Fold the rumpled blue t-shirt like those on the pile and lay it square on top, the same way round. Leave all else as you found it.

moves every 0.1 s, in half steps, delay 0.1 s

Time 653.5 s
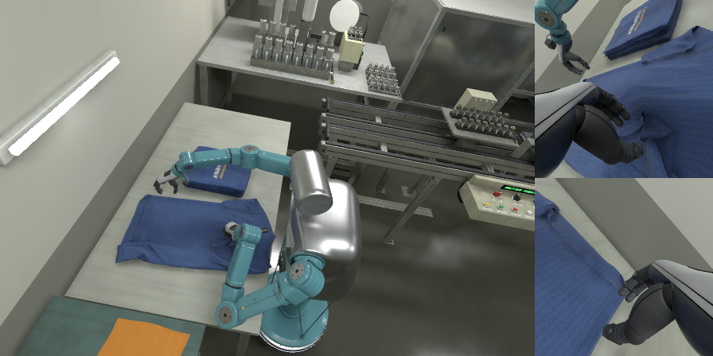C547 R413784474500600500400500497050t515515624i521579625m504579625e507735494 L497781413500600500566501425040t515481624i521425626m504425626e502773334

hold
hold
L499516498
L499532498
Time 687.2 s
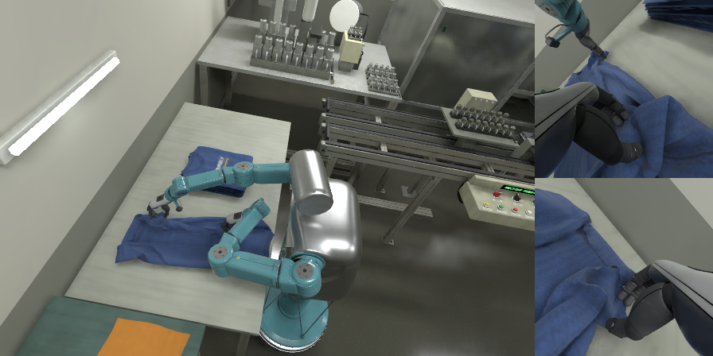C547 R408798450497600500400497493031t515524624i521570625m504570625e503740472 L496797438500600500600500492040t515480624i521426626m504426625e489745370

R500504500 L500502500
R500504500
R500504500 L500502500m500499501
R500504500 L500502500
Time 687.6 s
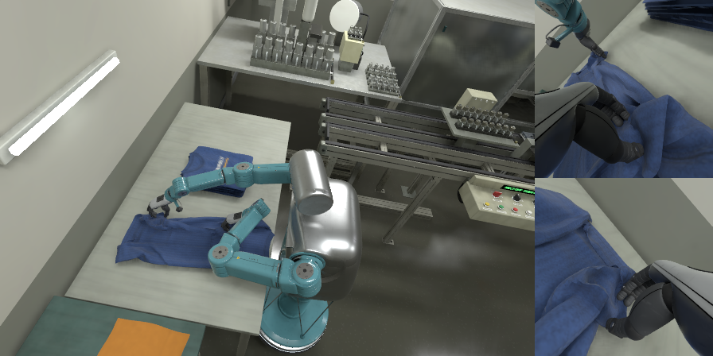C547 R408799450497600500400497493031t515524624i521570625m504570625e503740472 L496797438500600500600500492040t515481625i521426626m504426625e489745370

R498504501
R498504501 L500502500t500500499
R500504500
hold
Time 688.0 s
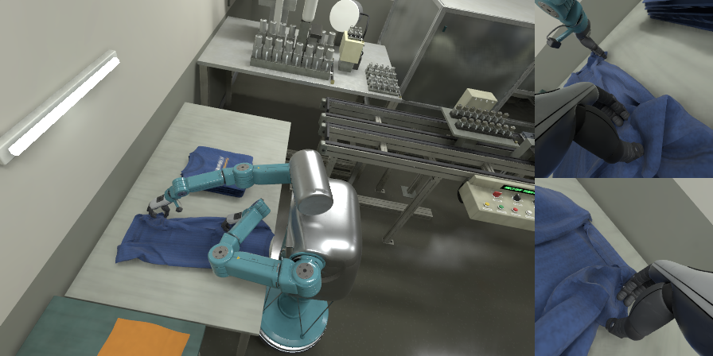C547 R408799450497600500400497493031t515524624i521570625m504570625e503740471 L496797438500600500600500492040t515481625i521425626m504425626e489745370

L500502500
Ri501501500
hold
Ri500499500m500499500 Li500502500m500502500
Rt500504500i500496500m500495500 L498502501t500496501i500506500m500506500
hold
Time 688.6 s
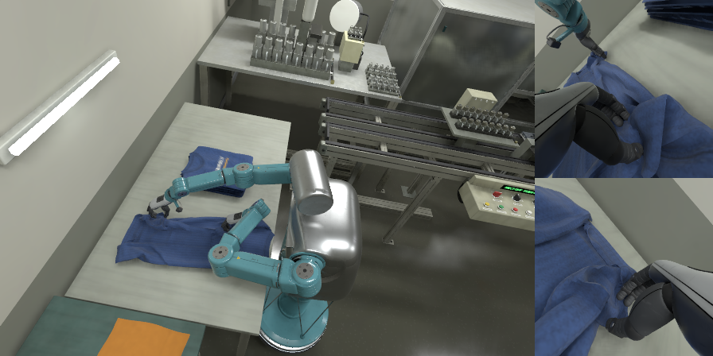C547 R408799450497600500400497493030t515524624i521569625m504569625e503741471 L496797438500600500600500492038t515480624i521427626m504428626e489746370

R501504502t500505500i500495500m500495500 L500502500t500496500i500506500m500506500
Rt500504500i500495500m500495500 L500504500t500494500i500506500m500506500
R501506502t500504500i500495500m500495500 Lt500494500i500506500m500506500
Rt500504500i500495500m500495500 Li500506500m500506500
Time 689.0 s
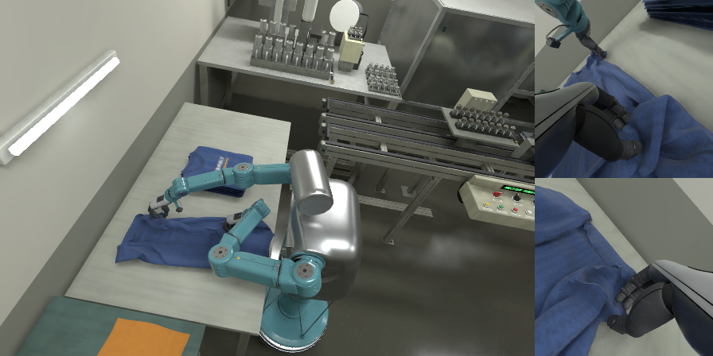C547 R408799450497600500400497493019t516530624i521564626m504562625e503741471 L496797438500600500600500492026t515475625i521435626m504434626e489746370

Rt500504500i500495500m500495500 Lt500494500i500507500m500506500
Rt500504500i500494500m500495500 Lt500493499i500507499m500506499
Rt500505500i500494500m500495500 Lt500493499i500507499m500507499
R501504502t500505500i500493500m500495500 Lt500493499i500507499m500506499
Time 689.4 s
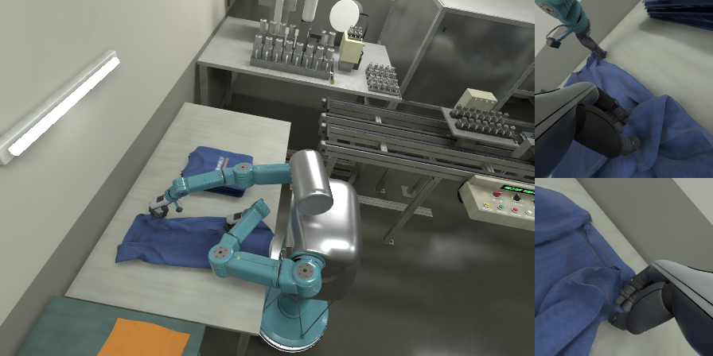C547 R408799450497600499400497493009t516534625i521558626m504557626e503741471 L496797438500600500600500492014t515470625i521442625m504441625e489746370

Rt499505500i500493500m500495500 Lm500505500
Rt499505500i500492499m500494500 L500504500t500494500i500505500m500505500
Rt500506500i500491498m500494500 Lt500494500i500505500m500505500
Rt500507500m500494500 Lt500498499i499506499m500506499
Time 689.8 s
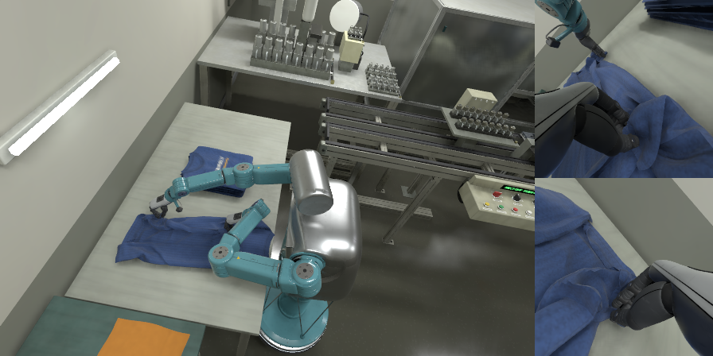C547 R408799450497600499400497493000t515537625i522552626m504551626e503741471 L496797438500600500600500492008t515468625i522446626m504445626e489746370

Rt500508499i499496499m500497499 Lt500498499i499507498m500502499
R500506500t502517494i498489495m500494496 L500504500t501487496i499507497m500504498
Rt503528488i497482492m501490494 Lt502475492i499513494m500507496
Rt504534484i496477489m501487493 Lt504467487i498518491m501510495
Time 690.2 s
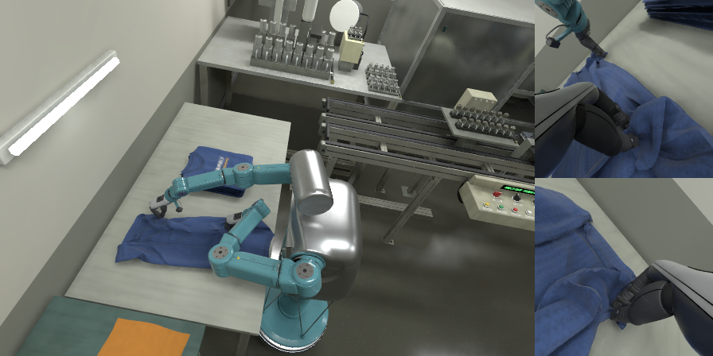C547 R408799450497600500400497493000t515539626i522551626m504550626e503740471 L496797438500600500600500492002t515465624i522449625m504447625e489746370

R501504502 Lt504469487
hold
hold
Li498519491
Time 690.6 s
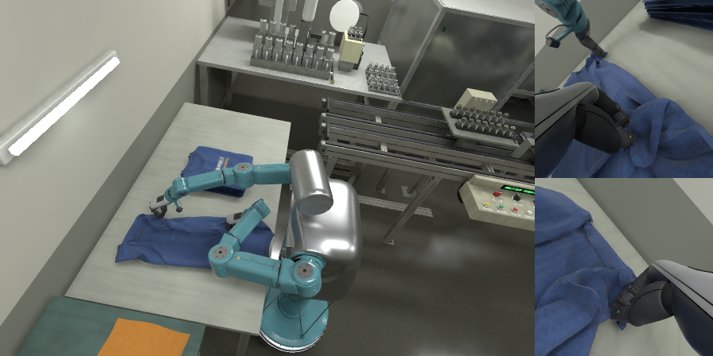C547 R408799450497600500400497493000t514539625i522549625m504549626e503741471 L496797438500600500600500492000t515463624i521449626m505449624e489746370

Li498520491m500508496
hold
R500506500
Lt504470487i498520490m500508496
hold
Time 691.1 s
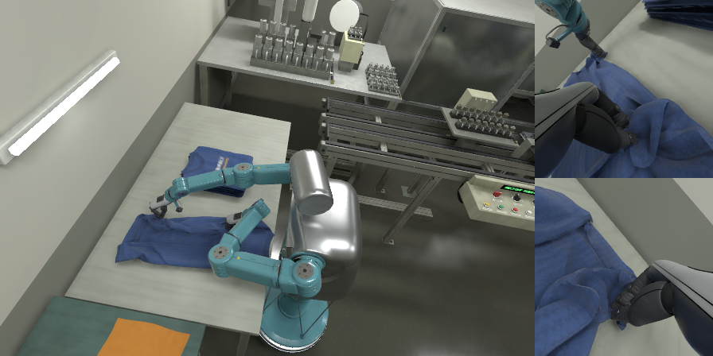C547 R408799450497600500400497493000t514539625i522549625m504549626e503741471 L496797438500600500600500492000t514464625i521449626m504449624e489746370

hold
Lm501508496
hold
R501504502
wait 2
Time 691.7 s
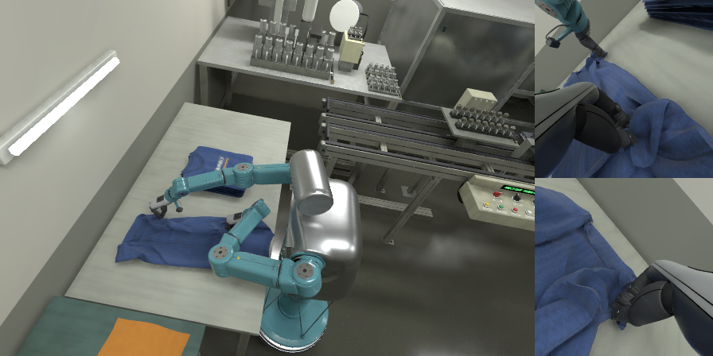C547 R408799450497600500400497493000t514539625i522549625m504549626e503741472 L496798438500600500600500492000t514464625i522450626m505449624e489746370

hold
R498496504500500504500 L500494500
R500486507501500509500 L501484502500502500500
R500478512500500512500 L501474506500506500500
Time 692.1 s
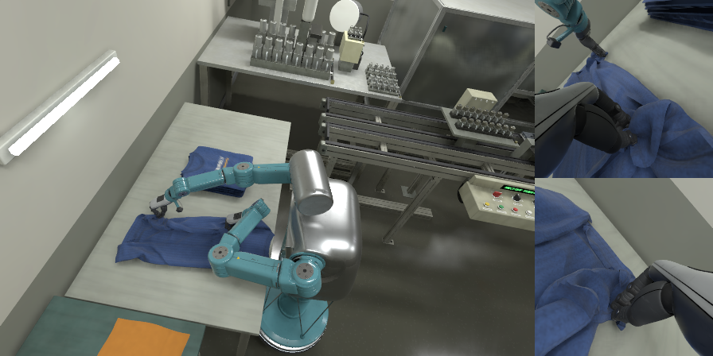C547 R408798451494600500400494493000t514539625i522549625m504549626e503741476 L496796438500600500600500492000t514463625i522450626m505449624e489745370

R499472514498500513500i496480490 L502466508500506500500
R495472515498500515500 L504464507500506500500
R493476516498502515500 L502464508498506501500
R491482517499502514500t505532485 L503466510498508501500
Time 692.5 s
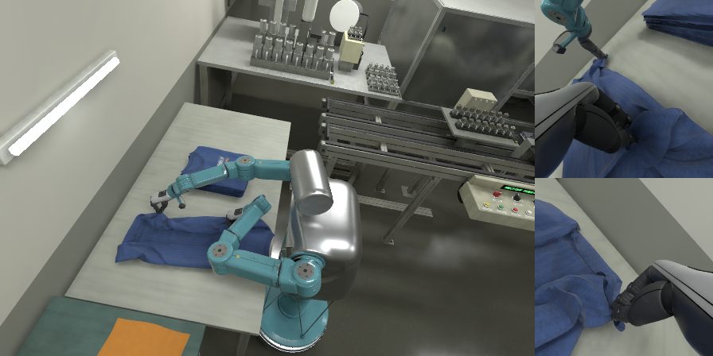C547 R407792454483599499402483494000t514540625i522549625m504549626e505741485 L497789440500600500599500487000t514463625i522450626m505449624e488742371

R490486518500500516500 L503466512500508500500
R489490521499500517500 L504466514500508500500e496474509
R487492522497500518500 L505468516499508498500e494462510
R481494523500500519500 L503468517500510500500e496454509
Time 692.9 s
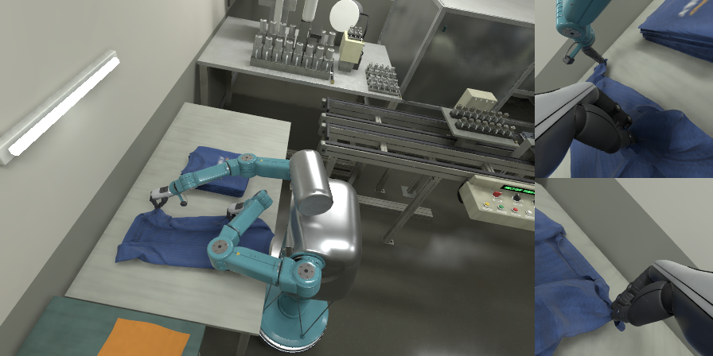C547 R404790458471596498404471494000t514540625i522549625m504548626e507743490 L498782442500600499598500481000t514463624i522449626m505449624e488736373

R478494525500500519500 L504468519500510500500e498460508
R476494526500500519500 L505470520500510500500e500458512
R475498529499500517500 L506470522500510500500e500456512
R473498525499500517500 L506472522500510500500e502464511
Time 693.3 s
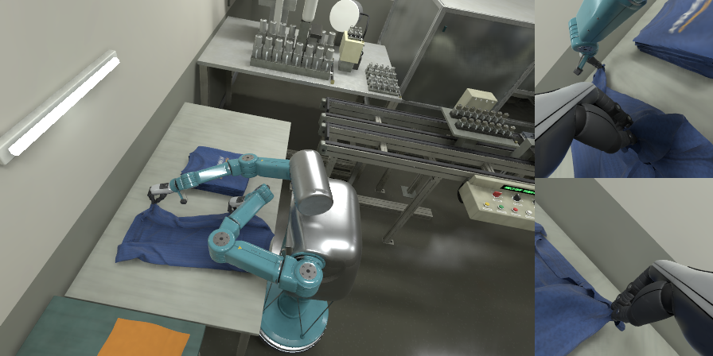C547 R398788464459591498409459495000t514540625i522548625m504548626e508744491 L499775447500600499597500474000t514463624i522449626m505449624e488727376

R474498522499500517500 L505476520502508499500e503478510
R479500519498500513500 L505482516502508499500e504482507
R486502515501500509500 L503488510e503480505
R492500507 L501494506
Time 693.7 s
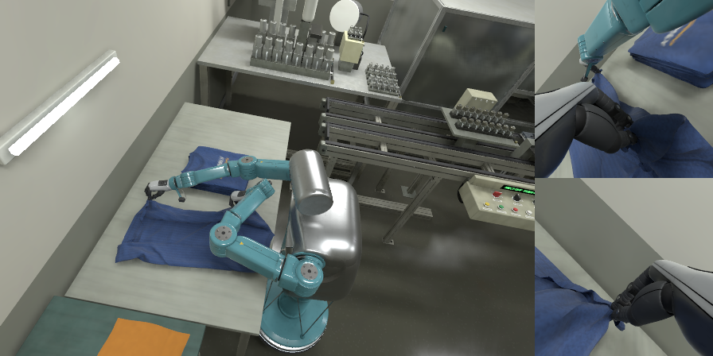C547 R393788468451587497413451495000t514539625i522548625m504548626e507745488 L500771450500600500595500469000t514463624i522449626m505449624e488722378

hold
hold
hold
hold
hold
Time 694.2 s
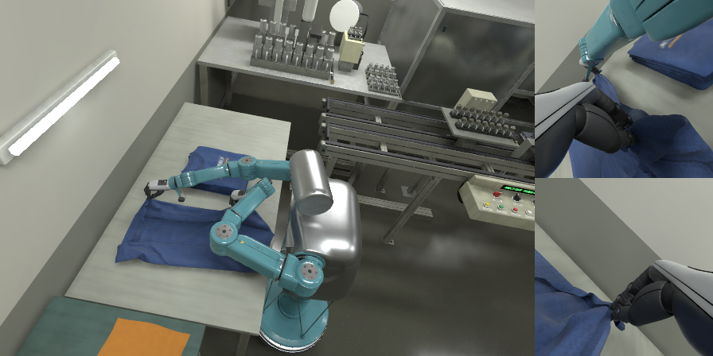C547 R393788468450587498413450495000t514539625i522548625m504548626e507746488 L500771450500600500595500469000t514463624i522449626m505449624e488721378

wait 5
R497492499498500501500 L502492503500504500500
R495482496499500503500 L503484510500506500500
R493474492499500503500 L506478510500508500500e503478505
R492472491499500505500 L508474509500510500500e503468501
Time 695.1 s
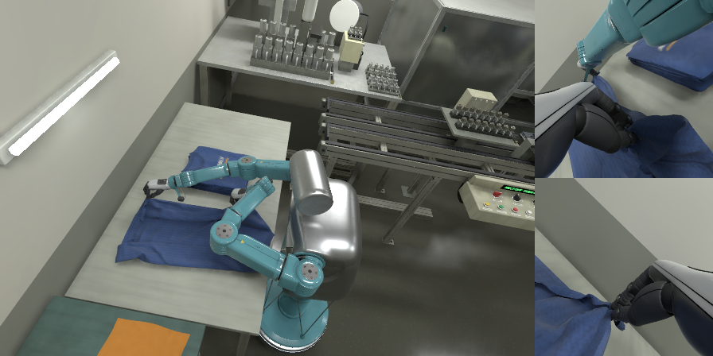C547 R392785467449586497414449495000t514539625i522548625m504548626e507745488 L501768452500600500594500466000t515463624i522449626m505449624e489719378

R492472486 L506472506500512500500e501470497
R493476483499500503500 L505474501500510500500e500470493
R492480482499500503500 L504478495500510500500e499468487
R494480478 L503478489500510500500e497470483
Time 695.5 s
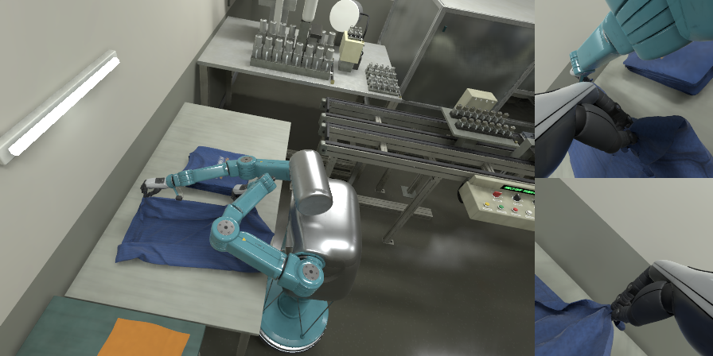C547 R390779464447585496416447495000t514539625i522548625m504548626e506743486 L502763452500600500591500458000t515463624i522449626m505449624e489712377

R494486474499500503500 L503482482500510500500e496472477
R492490475 L502484480500508500500e495476475
R497490479 L501488483500506500500e496480477
R498498485501500502500 L502494487500504500500e495494484
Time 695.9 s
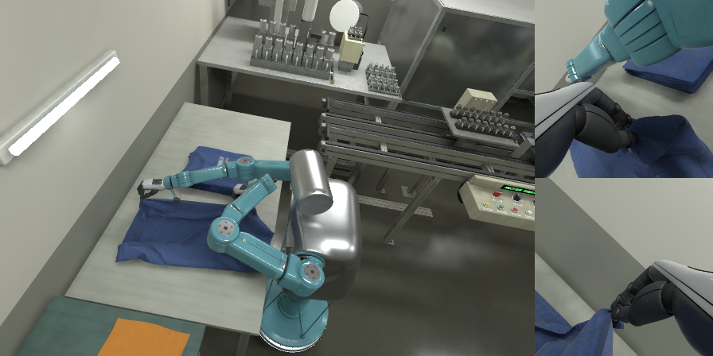C547 R389777459446584496416446495000t514539625i522548625m504548626e505742483 L502759448500600500588500453000t515463624i522449626m505449624e488707373

R498498492 L500496493
hold
hold
hold
hold
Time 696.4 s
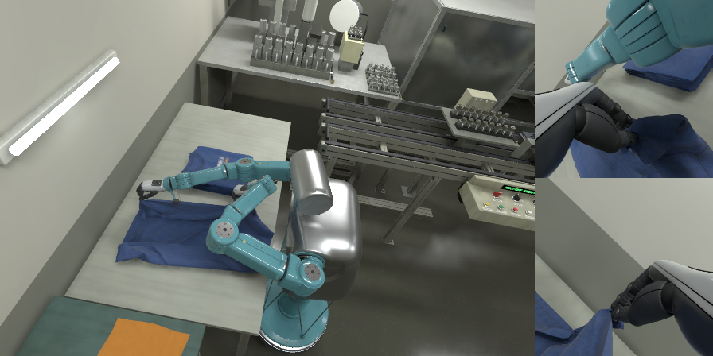C547 R389777458445584496417445495000t514539625i522548625m504548626e505742482 L502759447500600500588500452000t515463624i522449626m505449624e488707372

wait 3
R500502500 L500508500
R500506500 L503518501
R500510500 L503528501
R500510500 L503530501
R499510498 L504532500
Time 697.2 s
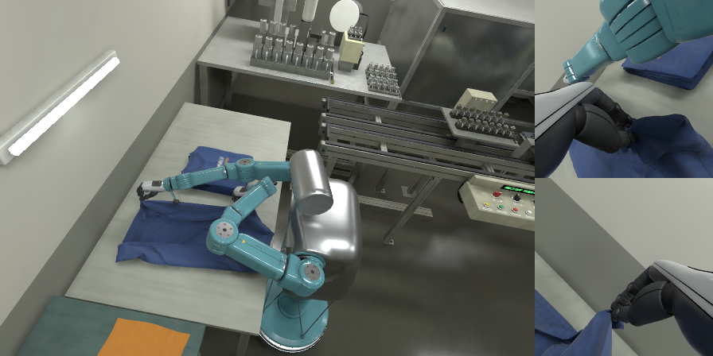C547 R389778458445584496417445495000t514539625i522548625m504548626e505743481 L503763447500600500588500452000t515463624i522449626m505449624e487710372

R499512498 L504530500
R500512500 L502528499501500497500
R500510500 L500526500e496528500
R500508496 L499522498e496534500
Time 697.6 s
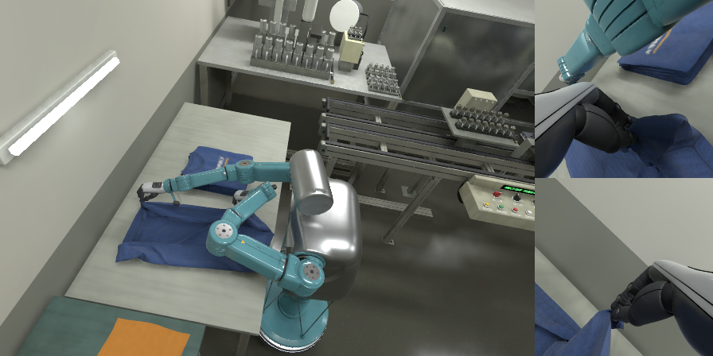C547 R389780458445584496417445495000t514539625i522548625m504548626e505744480 L503769447501600500588499452000t515463624i522449626m505449624e487715373

R500508496 L500518496e496530498
R500504488 L500516488
R501506483 L499516479
R500508477502502499500 L495514473e493520476
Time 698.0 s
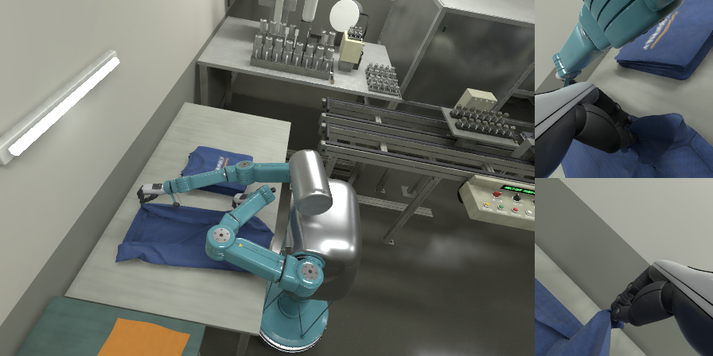C547 R389782456445584496417445495000t514539625i522548625m504548626e504745478 L503773446501600500588499452000t515463624i522449626m505449624e486719371

R500508477 L493514469e491522473
R503506473 L495512468
R502508476499502498500 L495514468
R500506477 L496514470
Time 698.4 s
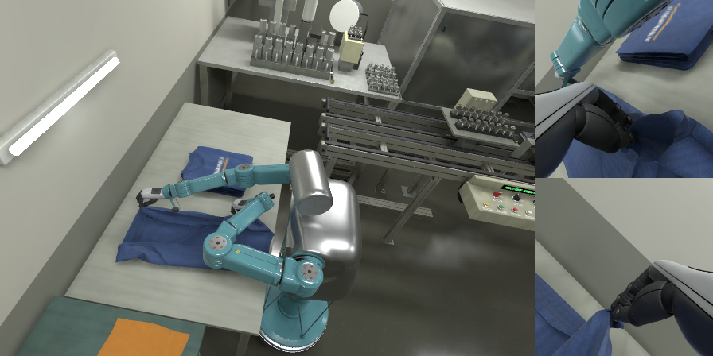C547 R389783451446584497416446495000t514539625i522548625m504548626e504746475 L502776439501600500588499452000t515463624i522449626m505449624e484723364

R501508478 L498516473
R501510483 L497516476
R501510483 L494518478
R501510483501502502500 L494518478e498520478
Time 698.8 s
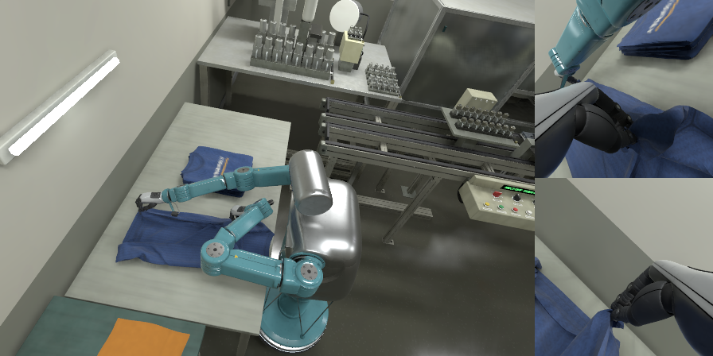C547 R390785447446584497416446496000t514539625i522548625m504548626e504747471 L501780434501600500588499452000t515463624i522449626m505449624e483725359

R501512483 L494518478e499522475
R501514483 L494518478
R502514485 L494520478
R502514487500502500500 L495520480
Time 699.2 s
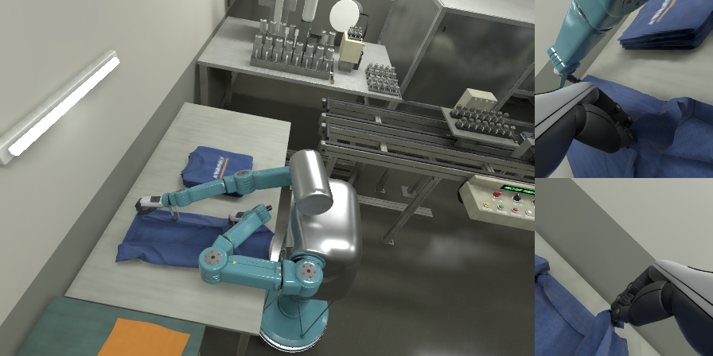C547 R390788443446584498416446497000t514539625i522548625m504548626e504747466 L500783429501600500588499452000t515463624i522449626m505449624e482729354

R503510489e498498492 L495516484
R502508492e497494495 L496512486
R501506497 L497510490
hold
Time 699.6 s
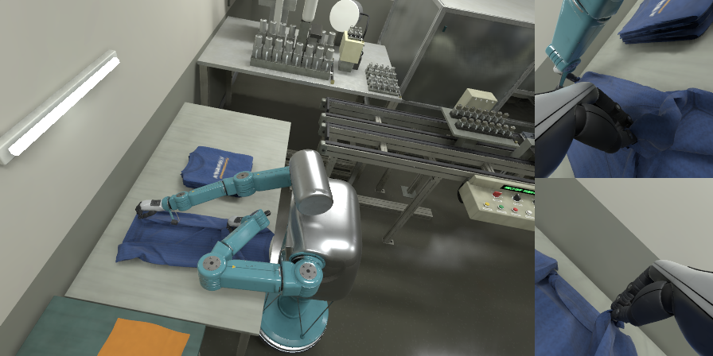C547 R390790441445584499416445497000t514539625i522548625m504548626e504747464 L499787426501600500588499452000t515463624i522449626m505449624e482730351

hold
R500500500
hold
R499500498 L499500498
R500504496 L498502492498496501500
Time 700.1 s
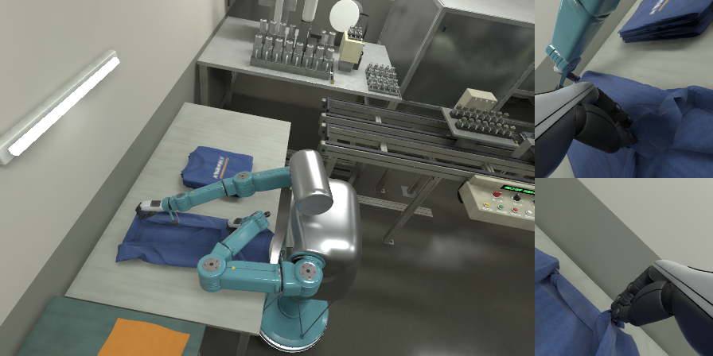C547 R390790441446584499416445497000t514539625i522548625m504548626e504747463 L499787425501600500588499452000t515463624i522449626m505449624e482730351

R502506492 L495504484498492501500
R502510487 L491506477500490500500
R501512486 L488508472501488502500
R501512486 L488508472501488502500
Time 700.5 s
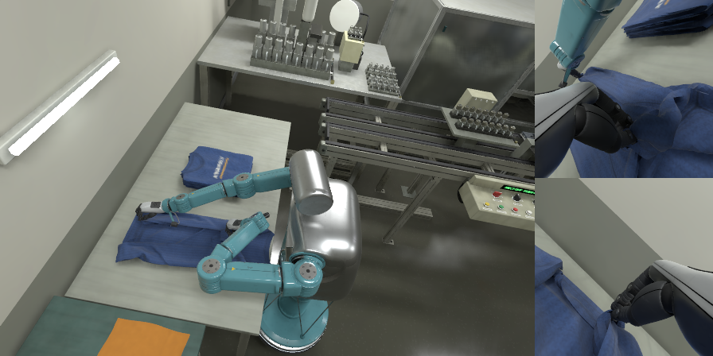C547 R390792439445584499416445497000t514539625i522548625m504548626e504747458 L497788422500600500590500457000t515463624i522449626m505449624e482731348

R505510488499502498500e504490449 L490508476500488500500
R504508491e503494470 L493506481498492501500
R503506494500500500500e501504497 L494504485498494501500
L496502493500496500500
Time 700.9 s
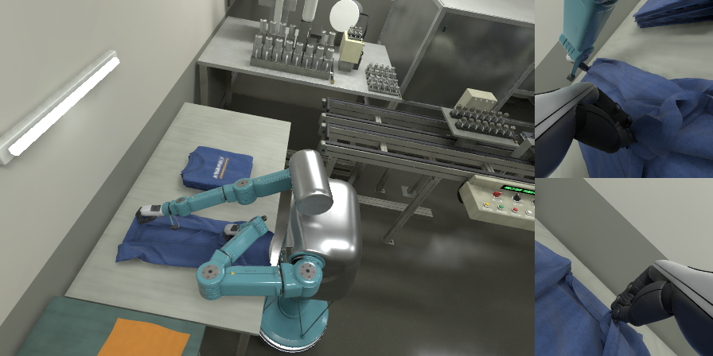C547 R391794436446584498416446498000t514539625i522548625m504548626e505746452 L496790417499600500593500464000t514463624i522449626m505449624e482732345

hold
hold
hold
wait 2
L505494513500502500500
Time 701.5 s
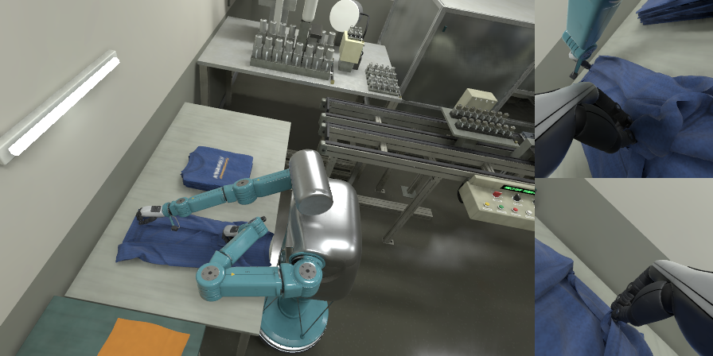C547 R391794436446584498416446498000t514539625i522548625m504548626e505746453 L495790416500600500594500465000t514463624i522449626m505449624e482732344

L509492527500506500500e497490527
R500500500e500500500 L510492536500508500500
L509496539500508500500
L505506536
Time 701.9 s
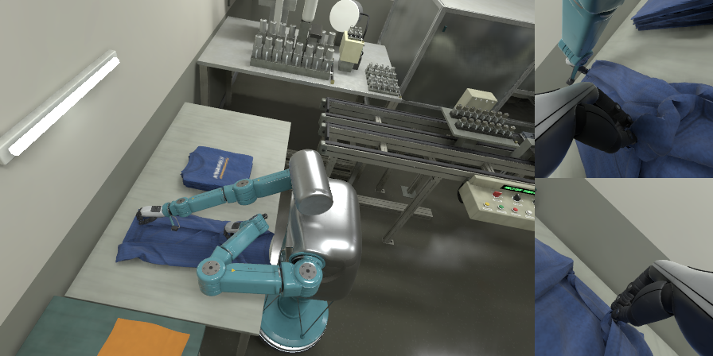C547 R391794436446584498416446498000t514539625i522548625m504548626e505746453 L497788422500600500592500462000t514463624i522449626m505449624e482731351

L502520527
L499524517
L498522513
L498512508
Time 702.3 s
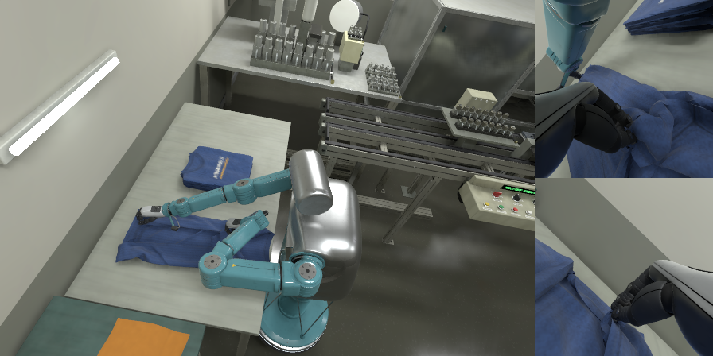C547 R391794436446584499416446498000t514539625i522548625m504548626e505746453 L497792427500600500592500461000t514463624i522449626m505449624e483734355

hold
L500502500
hold
Rt505532485m501490494 Li497519491
